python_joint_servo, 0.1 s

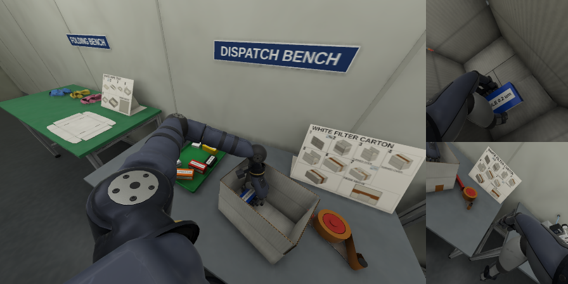R joints 96 104 -68 123 110 -77 -7, 359 -396 1129, 0 0 -100, 87 50 0, 96, tips 15 -12 123, 21 105 124, 4 107 125, -12 106 121, -28 104 102. L joints 73 57 -94 105 91 -65 -38, 426 238 828, -13 34 -93, -5 94 34, 42, tips 15 -18 124, 21 -75 126, 4 -75 125, -13 -74 122, -28 -71 109. Torso joints 690. Base. Head 53 39. Camera 102 68 1412, 47 61 -63, 79 -61 0
right.servo_j([1.679, 1.812, -1.181, 2.151, 1.915, -1.350, -0.122])
right.gripper.move(0.096)
right.move_thumb(0.015, -0.012, 0.123)
right.move_index(0.021, 0.105, 0.124)
right.move_middle(0.004, 0.107, 0.125)
right.move_ring(-0.012, 0.106, 0.121)
right.move_little(-0.028, 0.104, 0.102)
left.servo_j([1.275, 0.992, -1.649, 1.839, 1.595, -1.128, -0.666])
left.gripper.move(0.042)
left.move_thumb(0.015, -0.018, 0.124)
left.move_index(0.021, -0.075, 0.126)
left.move_middle(0.004, -0.075, 0.125)
left.move_ring(-0.013, -0.074, 0.122)
left.move_little(-0.028, -0.071, 0.109)
torso.move(0.690)
base.move(0.000, 0.000, 0.000)
head.move(0.918, 0.686)

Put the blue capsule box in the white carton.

right.servo_j([1.679, 1.813, -1.182, 2.151, 1.915, -1.349, -0.123])
right.move_index(0.021, 0.106, 0.124)
right.move_middle(0.004, 0.106, 0.126)
right.move_ring(-0.012, 0.107, 0.121)
left.servo_j([1.231, 0.973, -1.667, 1.802, 1.565, -1.076, -0.684])
left.gripper.move(0.027)
left.move_thumb(0.015, -0.037, 0.120)
left.move_index(0.020, -0.063, 0.123)
left.move_middle(0.004, -0.069, 0.124)
left.move_ring(-0.012, -0.071, 0.121)
head.move(0.917, 0.686)
